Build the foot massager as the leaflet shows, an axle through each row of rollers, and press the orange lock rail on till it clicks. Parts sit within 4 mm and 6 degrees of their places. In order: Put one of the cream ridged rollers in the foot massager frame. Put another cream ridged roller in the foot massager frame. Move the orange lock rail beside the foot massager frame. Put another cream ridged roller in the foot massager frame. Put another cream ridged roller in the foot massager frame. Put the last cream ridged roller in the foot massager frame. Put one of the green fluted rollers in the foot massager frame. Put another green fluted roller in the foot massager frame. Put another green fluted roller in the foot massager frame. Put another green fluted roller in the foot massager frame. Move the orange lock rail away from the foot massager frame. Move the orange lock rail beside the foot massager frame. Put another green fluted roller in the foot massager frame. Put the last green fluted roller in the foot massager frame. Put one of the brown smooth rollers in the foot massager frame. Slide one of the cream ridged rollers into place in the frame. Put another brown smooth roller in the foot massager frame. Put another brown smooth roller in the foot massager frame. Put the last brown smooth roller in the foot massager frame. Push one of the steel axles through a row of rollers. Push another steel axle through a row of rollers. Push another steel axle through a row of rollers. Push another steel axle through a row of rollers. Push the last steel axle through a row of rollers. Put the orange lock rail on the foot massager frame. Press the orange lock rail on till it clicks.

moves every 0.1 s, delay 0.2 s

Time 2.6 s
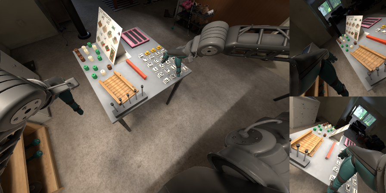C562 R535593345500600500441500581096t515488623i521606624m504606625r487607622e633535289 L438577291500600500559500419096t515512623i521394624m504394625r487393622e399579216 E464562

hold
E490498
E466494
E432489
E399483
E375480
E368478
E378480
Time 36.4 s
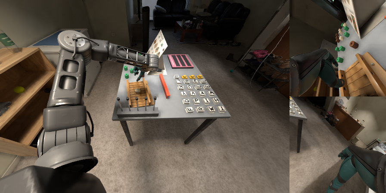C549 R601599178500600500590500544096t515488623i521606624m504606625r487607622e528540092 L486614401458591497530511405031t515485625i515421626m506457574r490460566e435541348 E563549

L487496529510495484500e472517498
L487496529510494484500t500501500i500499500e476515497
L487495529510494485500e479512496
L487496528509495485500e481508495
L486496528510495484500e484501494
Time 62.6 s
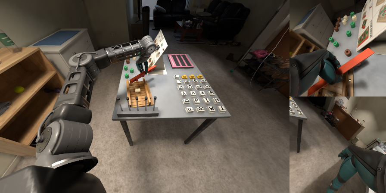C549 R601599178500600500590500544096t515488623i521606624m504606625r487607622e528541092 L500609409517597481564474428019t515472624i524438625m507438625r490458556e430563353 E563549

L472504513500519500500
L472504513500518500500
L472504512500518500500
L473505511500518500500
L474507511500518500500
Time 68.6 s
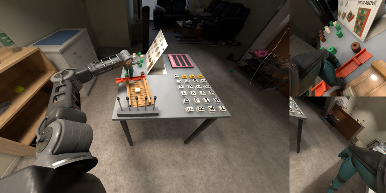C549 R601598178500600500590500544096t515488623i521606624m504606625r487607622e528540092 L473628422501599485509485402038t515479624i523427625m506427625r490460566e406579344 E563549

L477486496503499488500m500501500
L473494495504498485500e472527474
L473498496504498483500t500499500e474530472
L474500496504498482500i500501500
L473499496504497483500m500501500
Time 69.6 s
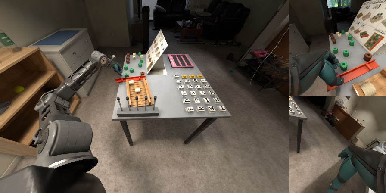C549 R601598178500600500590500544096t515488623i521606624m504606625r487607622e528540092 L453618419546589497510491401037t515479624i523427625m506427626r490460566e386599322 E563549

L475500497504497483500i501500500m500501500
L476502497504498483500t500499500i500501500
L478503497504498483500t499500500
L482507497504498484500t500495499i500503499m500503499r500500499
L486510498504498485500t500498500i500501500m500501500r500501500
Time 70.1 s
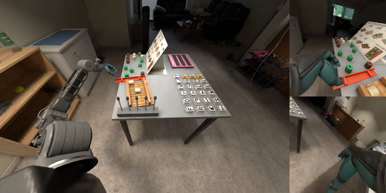C549 R601598178500600500590500544096t515488623i521606624m504606625r487607622e528540092 L440618418572569506512496401036t515479624i524428625m506428626r490460566e385615307 E563549

L491514499504498486500t500496500i500502500m500503500r500500499e503513485
L496516500504499487500t500500501m501500500r500500501e488493485
L496518499503499487500t500496499m500503499r500500499e478478485
L495518499503498487500t500501500i500499500m501500500r500500501e479476488
L496518499503497487500t500501500i500501500m500499500e487485492
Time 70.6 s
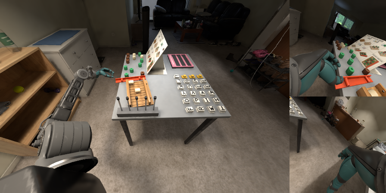C549 R601598178500600500590500544096t515488623i521606624m504606625r487607622e528540092 L435622418586550511514499401030t515476624i524430625m506431625r490460566e384619300 E563549

L499518500503498488500i500499500m500499500e494493496
L499516500502499489500t500496500i500502500m500502500r500500499e499499498
L498512501502499492500t500499500i500501500m500501500r500500499e501500500
L498507500501499495500t500496500i500502500m500501500e501501499
Lt500502500i500500501m500499500
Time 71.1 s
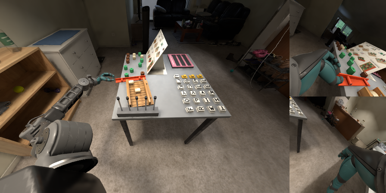C549 R601598178500600500590500544096t515488623i521606624m504606625r487607622e528540092 L434631418594529516517500401028t515474624i524431625m507432625r490460566e379612297 E563549

L501500500i500499500r500500501
hold
Li500500499
hold
L501502500t500497500i500501500m500501500r500500499
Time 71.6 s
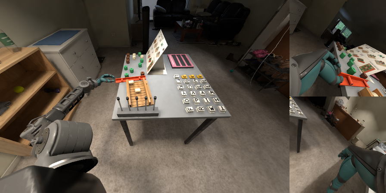C549 R601599178500600500590500544096t515488623i521606624m504606625r487607622e528540092 L434632418595526517518500402029t515475624i524431625m507431625r490460566e379613297 E563549

L504504502t501493499i500503500m500503499r500500498
L508506504t500498500i500499500m500501500r500500499
L510506504t500493498i500503499m500504499r500500499
L510505503t499503501i500500501m500500501r500500501
L509503502i500501501
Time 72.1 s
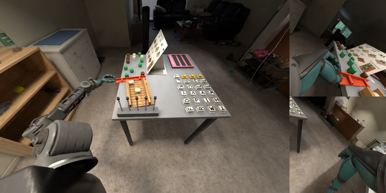C549 R601598178500600500590500544096t515488623i521606624m504606625r487607622e528540092 L436634419595526517518500402024t516471624i524432625m507433625r490460565e380613298 E563549

L509501502t500502501i500498501m500500501
L509501503t500501500i500501500m500499500
L507501502
L504501501i500501500
hold
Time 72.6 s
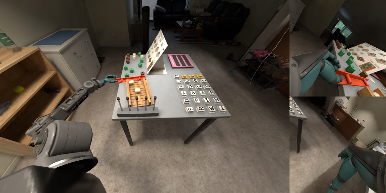C549 R601599178500600500590500544096t515488623i521606624m504606625r487607622e528540092 L441635420595526517518500402024t515472624i524433626m507434625r490460566e381614300 E563549

hold
Lt500496500i500506500m500505500
hold
Lt500496500i500507500m500505500
Lt500496500i500507499m500505500
Lt500496500i500506500m500505500
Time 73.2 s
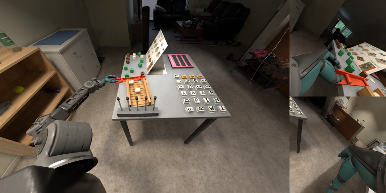C549 R601598178500600500590500544096t515488623i521606624m504606625r487607622e528540092 L441635420595526517518500402018t515470624i524437626m507436625r490460566e381614300 E563549

Li500506500m500505500
Lt500496500i500505500m500505500
Lt500496500i500505499m500505500
Lt500496500m500505500
Lt500495499i499504499m500502499
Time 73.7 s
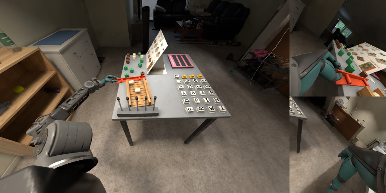C549 R601598178500600500590500544096t515488623i521606624m504606625r487607622e528540092 L441635420595526517518500402005t515465624i524446626m507443625r490460566e381614300 E563549

Lt502481492i497511496m499508495r500500498
Lt504468484i495517492m498514491r500500497
Lt505464480i494519490m498516490
Lt505464481i494520490m497516491r500500497
Lm496516491r500500497
hold
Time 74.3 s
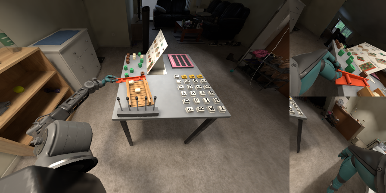C549 R601598178500600500590500544096t515488623i521606624m504606625r487607622e528540092 L441635420595526517518500402000t516462624i525448625m509448624r490460563e381614300 E563549

Li494520490r500500497
L500499500
L500494500501500499500
L500488501501500498500r500499498
L501484501501500497500
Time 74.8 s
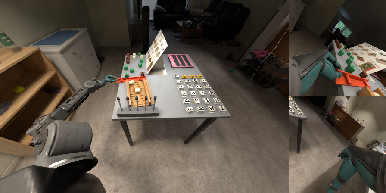C549 R601598178500600500590500544096t515488623i521606624m504606625r487607622e528540092 L441635420595526517518500402000t515462624i524448626m506448625r490460559e381614300 E563549

L501482501500499497500
L500482500500499497500r500499499
L500482500501499497500
L499482501501499496500
L499482502501499496500r500499499
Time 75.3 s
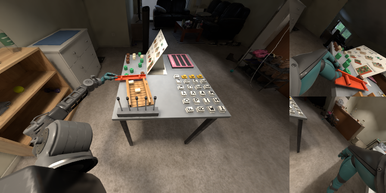C549 R600599178500600500590500544096t515488623i521606624m504606625r487607622e528540092 L441627420596521518519500402000t515462624i524448626m506448624r490458557e379612300 E563549

L499483501501499497500
L499485501501499497500
L499490500
hold
hold
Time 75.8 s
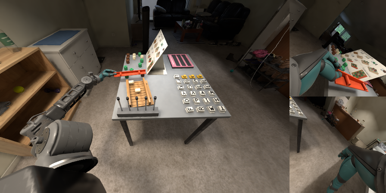C549 R600599178500600500590500544096t515488623i521606624m504606625r487607622e528540092 L441618421597516520521500402000t515462624i524448626m506448624r490457556e378610299 E563549

hold
hold
hold
Le504507499
L500498500e504508499
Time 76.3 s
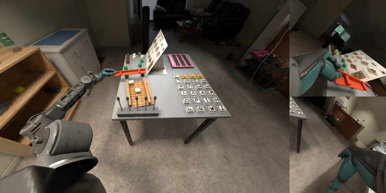C549 R601598178500600500590500544096t515488623i521606624m504606625r487607622e528540092 L441618421597516520521500402000t515462624i524448626m506448624r490457556e378610299 E563549

L501493500499499502500e496494501
L501487501498499505500e487474503
L502480502498498508500
L503475502497498510500
L506471502496497511500
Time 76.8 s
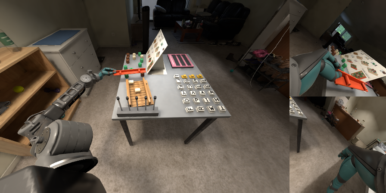C549 R601598178500600500590500544096t515488623i521606624m504606625r487607622e528540092 L441615421596519521521500402000t515462624i524448626m506448624r490457556e377607300 E563549

L507469503496497512500e489425512
Re501503500 L507468504496497513500e497428511
L506468504496497513500i494521489e504431509
L505467504496496512500e510430508
L505470506496495511500e516435508
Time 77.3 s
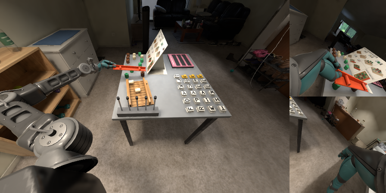C549 R602595177500600500589500546096t515488623i521606624m504606625r487607622e532538089 L440597418587542526529499404000t515462624i524448626m506448624r490457556e370563300 E563549

L505473510497492510500e521442509
L505478515497490508500e522455511
L504483519498488505500e521469514
L502489522499487502500e515487515
L500494523500486501500
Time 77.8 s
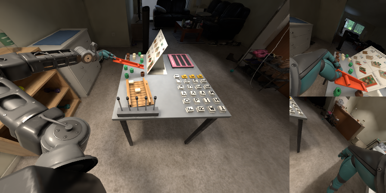C549 R601598178500600500590500544096t515488623i521606624m504606625r487607622e528541092 L446587428575559531539500408000t515462624i524449625m506448624r490457556e381539311 E563549

L500495523500485500500
L500497523500485499500
L502499523501486499500t506464480m498515491
L502500523501486499500
L504501523501486499500
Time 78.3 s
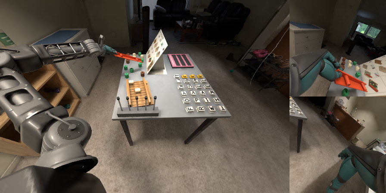C549 R601598178500600500590500544096t515488623i521606624m504606625r487607622e528541092 L446585439565560546558500419000t515462624i524449625m506448624r490457556e384543318 E563549

L505503522500486500500
L506504521500486500500
L506505521501485499500
L507507521501486499500
L509508520501486500500
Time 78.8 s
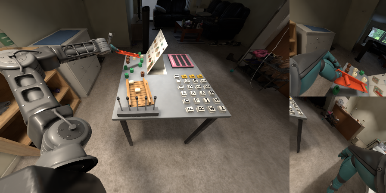C549 R601598178500600500590500544096t515488623i521606624m504606625r487607622e528541092 L448585451552560561576500435000t515462624i524449625m508448624r490457556e391549330 E563549

L509507519501486500500
L510507519502486499500
L509507519502486499500
L509508518501487500500
L508507515501489500500
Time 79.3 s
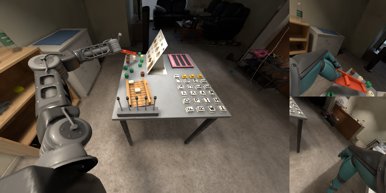C549 R601598178500600500590500544096t515488623i521606624m504606625r487607622e528541092 L451589461536558573590499456000t515462624i524449625m508448624r490457556e403560342 E563549

L506505511501491500500
L503503508501494499500
L501502504
L500500502501499500500
L500500500
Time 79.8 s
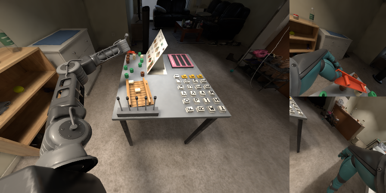C549 R601598178500600500590500544096t515488623i521606624m504606625r487607622e528541092 L454592468523557579596499472000t515462624i524449625m508448624r490457556e416571349 E563549

Lt507464480
L500501500500499500500
L500503501500499499500
L500506501501498497500
L499507500501498496500
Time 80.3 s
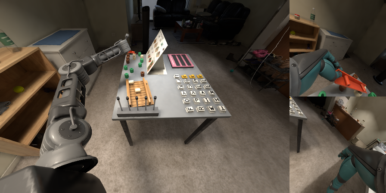C549 R601598178500600500590500544096t515488623i521606624m504606625r487607622e528541092 L454592469522557579596499473000t515462624i524449625m508448624r490457556e417572350 E563549

L499507500500498496500
L499507501500498496500
L500507502501498496500
L500508502501498496500
L499508501501497496500
